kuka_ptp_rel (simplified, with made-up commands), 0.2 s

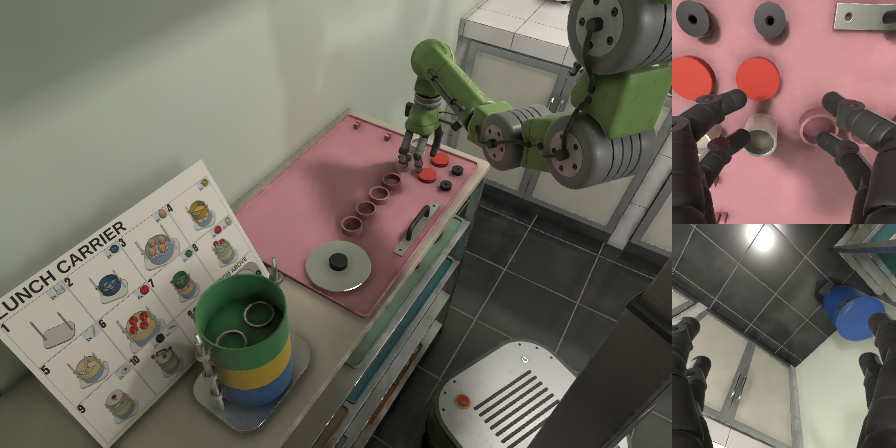R joints 32 -24 76 59 123 144 27, 409 -398 201, 0 0 -100, 42 91 0, 126, tips 18 -74 147, 18 74 147, -18 74 147, -18 -74 147. L joints -13 -7 54 46 141 116 88, 500 104 82, -1 1 -100, -41 91 1, 58, tips 18 37 147, 18 -37 147, -18 -37 147, -18 37 147. Torso joints 840. Base. Camera -222 790 859, 59 -37 -72, -53 -85 0

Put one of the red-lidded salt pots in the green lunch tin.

R: PTP_REL {A1 0.03, A2 -0.13, A3 0.07, A4 0.09, A5 -0.01, A6 0.02, A7 -0.04}
L: PTP_REL {A1 -2.09, A2 3.66, A3 -2.94, A4 -2.27, A5 1.21, A6 -2.68, A7 -1.24}
L: GRIP(57.9)
